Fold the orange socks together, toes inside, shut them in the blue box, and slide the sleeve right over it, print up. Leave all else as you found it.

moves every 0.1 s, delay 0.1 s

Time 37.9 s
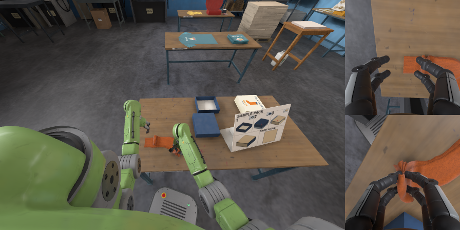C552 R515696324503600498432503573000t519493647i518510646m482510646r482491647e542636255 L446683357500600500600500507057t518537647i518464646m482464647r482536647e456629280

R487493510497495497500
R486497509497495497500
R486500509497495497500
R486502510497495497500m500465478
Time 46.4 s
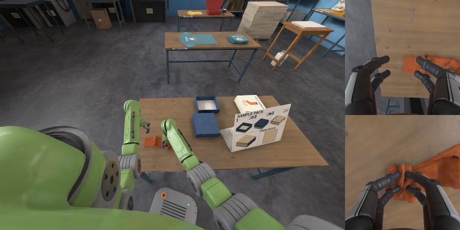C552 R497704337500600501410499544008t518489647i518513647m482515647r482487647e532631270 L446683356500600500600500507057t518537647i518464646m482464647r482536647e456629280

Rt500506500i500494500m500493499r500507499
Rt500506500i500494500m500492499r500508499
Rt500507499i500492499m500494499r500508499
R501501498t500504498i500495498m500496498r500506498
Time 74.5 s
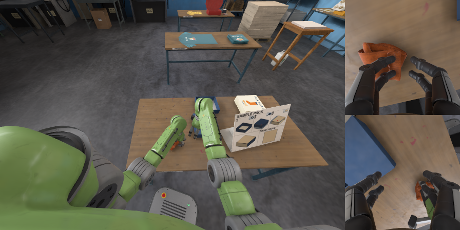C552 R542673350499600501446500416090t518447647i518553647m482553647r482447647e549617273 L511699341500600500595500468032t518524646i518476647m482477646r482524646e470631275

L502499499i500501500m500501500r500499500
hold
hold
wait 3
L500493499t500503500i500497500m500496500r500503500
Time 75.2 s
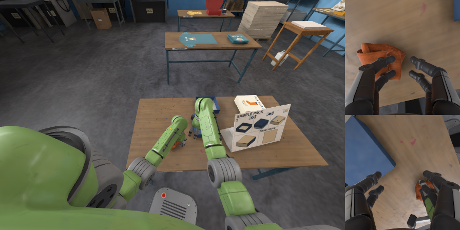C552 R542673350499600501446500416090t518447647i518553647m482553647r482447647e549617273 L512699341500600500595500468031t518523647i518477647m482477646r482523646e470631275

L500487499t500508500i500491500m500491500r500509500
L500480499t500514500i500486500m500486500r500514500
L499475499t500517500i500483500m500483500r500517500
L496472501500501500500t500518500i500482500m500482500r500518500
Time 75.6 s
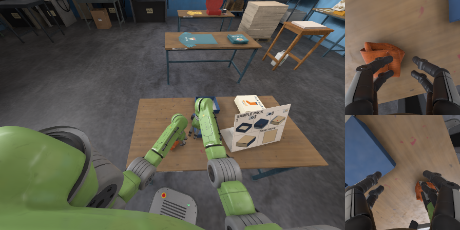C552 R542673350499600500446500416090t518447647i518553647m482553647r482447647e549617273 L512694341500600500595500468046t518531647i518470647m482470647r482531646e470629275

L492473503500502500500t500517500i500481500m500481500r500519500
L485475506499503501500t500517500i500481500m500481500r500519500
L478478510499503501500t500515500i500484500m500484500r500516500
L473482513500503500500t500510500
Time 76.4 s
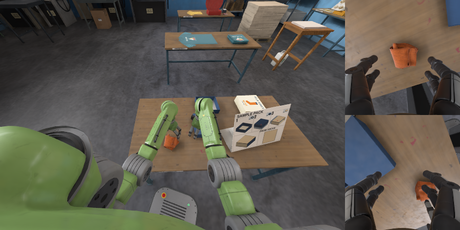C552 R543673350499600500446500416090t518447647i518553647m482553647r482447647e549617273 L497676348500600500593500463110t518563647i518438647m482438647r482562647e467623277

hold
L500499499
hold
Lt500502500i500497500m500497500r500503500
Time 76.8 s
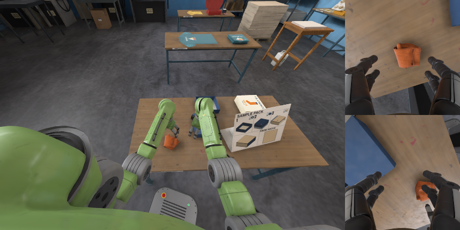C552 R542673350499600501446500416090t518447647i518553647m482553647r482447647e549616273 L495675349500600500593500462110t518563647i518438647m482438647r482562647e467624277

R501499499500501500500 L501499498500503500500t500508500i500491500m500491500r500509500
R502498500500504500500 L501499498500506500500t500508500i500491500m500491500r500509500
R503497501500507500500 L500500498500509500500
R504496502500509500500 L500500497500512500500
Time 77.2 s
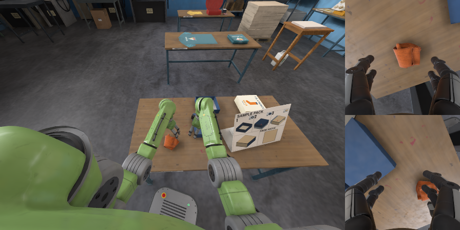C552 R543672350499600500444500417090t518447647i518553647m482553647r482447647e549616273 L495675349500600500591500458125t519570647i518430647m482430647r482570647e467624278

R505495502500510500500 L500501497500514500500
R505495503500512500500 L501502497500516500500
R505495503500512500500 L501502497500517500500
R506495502500512500500 L501503496500516500500
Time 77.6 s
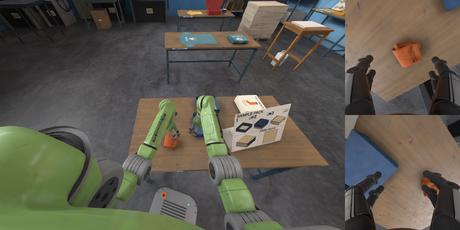C552 R545671352499600500430500428090t518447647i518553647m482553647r482447647e550616275 L495675348500600500578500438126t519572647i518428647m482428647r482572647e467625277

R506494502500512500500 L501504496500516500500
R505494503500512500500 L501504496500517500500
R505495503500512500500 L501504497501517500500
R505496502500512500500 L501505497501516500500
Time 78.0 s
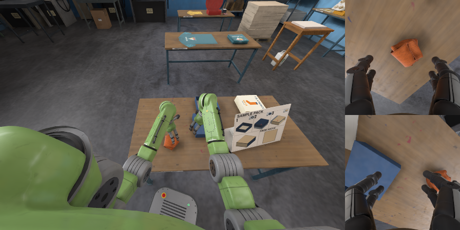C552 R547669354499600500419500442090t518447647i518553647m482553647r482447647e551615277 L496677347500600500560500420126t519572647i518428647m482428647r482572647e467626276

R506495503500512500500 L501505497500516500500
R506494503500512500500 L501505497500516500500
R506494502500512500500 L501505498500516500500
R505495502500513500500 L501505498500517500500
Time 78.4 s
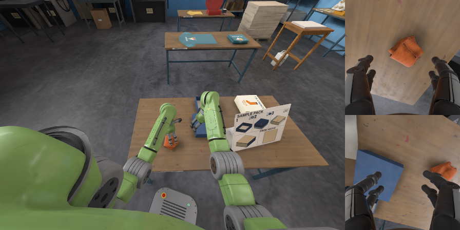C552 R550667355499600500409499458090t518447647i518553647m482553647r482447647e551614278 L496680346500600500539500408126t519572647i518428647m482428647r482572647e466628275

R505495503500513500500 L501506497500517500500
R506495503500512500500 L501507497500516500500
R506494503500512500500 L501509497500516500500
R505495502500512500500 L501511497501517500500
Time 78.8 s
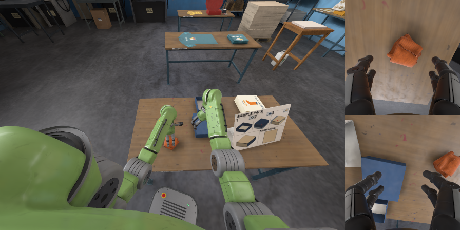C552 R552665357499600500403499476090t518447647i518553647m482553647r482447647e552613280 L497683345500600500515500401126t519572647i518428647m482428647r482572647e466630275

R505495502500512500500 L501513497501517500500
R505494503500512500500 L501515497500516500500
R505495503500511500500 L500516498500514500500
R504496502500510500500 L500517498500511500500
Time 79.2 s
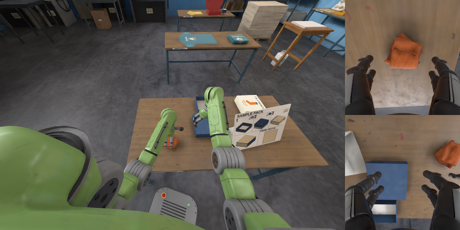C552 R554663358499600500400499494090t518447647i518553647m482553647r482447647e553612282 L497689345500600500490500401126t519572647i518428647m482428647r482572647e466633274

R503496501501507500500 L500517499500506500500
R502497500501505499500 L500514499
L500508499
hold
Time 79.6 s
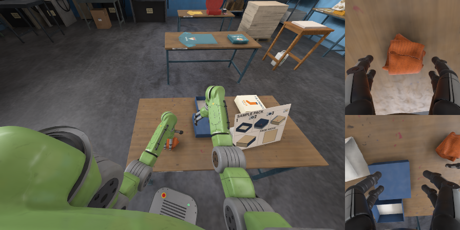C552 R556662359500600501400500504090t518447647i518553647m482553647r482447647e554612283 L497696344500600500482500402126t519572647i518428647m482428647r482572647e466635273

hold
hold
L500502498
L501505498
L501509498
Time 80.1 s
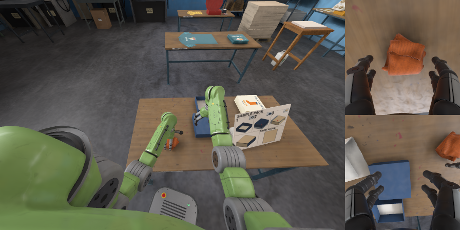C552 R555662359500600501400500504090t518447647i518553647m482553647r482447647e554612283 L497697344500600500482500402126t519572647i518428647m482428647r482572647e466635273

L501511498
L501513498
L502512498
L501510498
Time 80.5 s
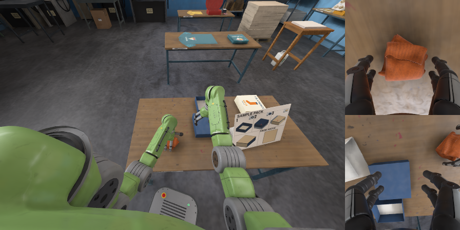C552 R555662359500600501400500504090t518447647i518553647m482553647r482447647e554612283 L497701344499600500482500402126t519572647i518428647m482428647r482572647e466636273

L501506498
L500503498
hold
hold
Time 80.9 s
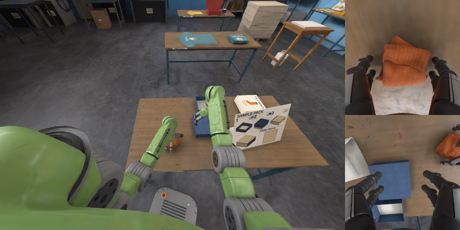C552 R555662359500600501400500504090t518447647i518553647m482553647r482447647e554612283 L498705343500600500482500402126t519572647i518428647m482428647r482572647e466637273

hold
hold
L500500499
hold
L500501499
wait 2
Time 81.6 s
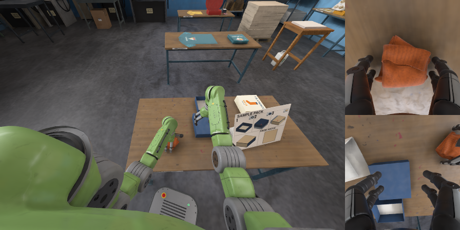C552 R555662359500600501400500504090t518447647i518553647m482553647r482447647e554612283 L498705343500600500482500402126t519572647i518428647m482428647r482572647e466637273

hold
Lt500494500i500505500m500505500r500495500
Lt500489500i500510500m500511500r500489500
Lt500489500i500511500m500511500r500489500
Lt500492499i500510499m500510499r500489499
Lt500494499i500510499m500510499r500489499
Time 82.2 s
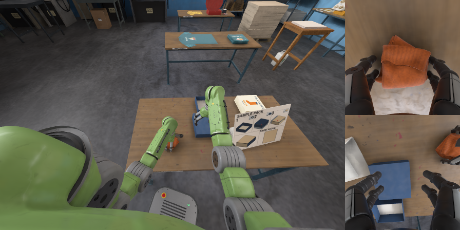C552 R555662359500600501400500504090t518447647i518553647m482553647r482447647e554612283 L498706343500600500482500402109t518562647i518437647m482438647r482562647e466637273

Lt500495500i500510500m500511500r500489500
Lt500494500i500512500m500512500r500488500
Lt500493500i500512500m500513500r500487500
L500500500t500492500i500511500m500512500r500488500
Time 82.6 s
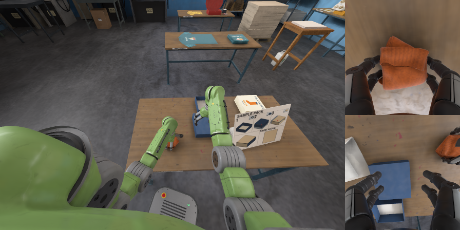C552 R555662359500600501400500504090t518447647i518553647m482553647r482447647e554612283 L498706343500600500482500402090t518555647i518449647m482450647r482549647e466637273

Lt500492500i500512500m500512500r500488500
L500501499t500491500i500512500m500512500r500488500
Lt500491500i500511500m500506500r500495500
L500501499t500491500i500505500m500505500r500495500
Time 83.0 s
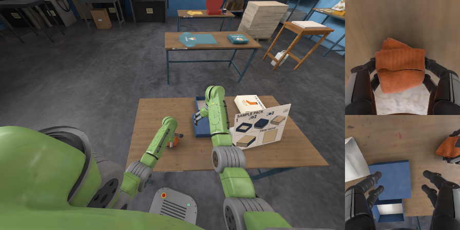C552 R555662359500600501400500504090t518447647i518553647m482553647r482447647e554612283 L498706344500600500482500402066t518545647i518463647m482463647r482536647e466637273

Lt500488500i500504500m500505500r500496500
Lt500495499i500509498m500510498r500490498
Lt500485497i500525493m500525493r500475493
Lt500476493i500538485m500538486r500463486
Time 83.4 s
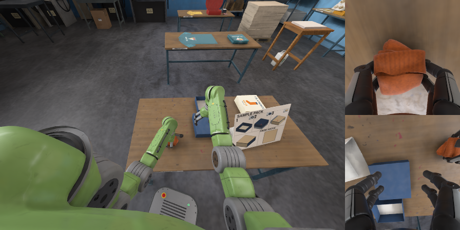C552 R555662359500600501400500504090t518447647i518553647m482553647r482447647e554612283 L498706344500600501482500402049t518534647i518469646m482469646r482530646e466637273

Li500531488m500531488
Lt500489497i500515496m500517495r500483495
L500500499t500496500i500505501m500511499r500488498
Lt500499501i500502502m500507500r500492500
L500501499t500500501i500500501m500506500r500494500
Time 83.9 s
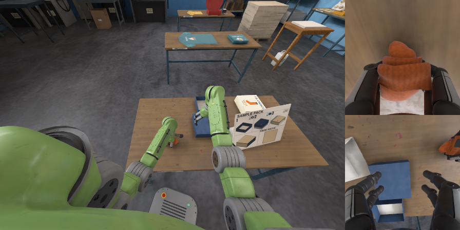C552 R555662359500600501400500504090t518447647i518553647m482553647r482447647e554612283 L498706343500600500482500402013t518520644i518491642m482485644r482515644e466637273

Lt500500501i500500501m500505500r500495500
Lt500500501i500499501m500504500r500496500
Lt500500501i500499501m500503500r500497500
Li500499501m500502500
L500501498r500497500
hold
L500500499t500501500m500502500r500497500
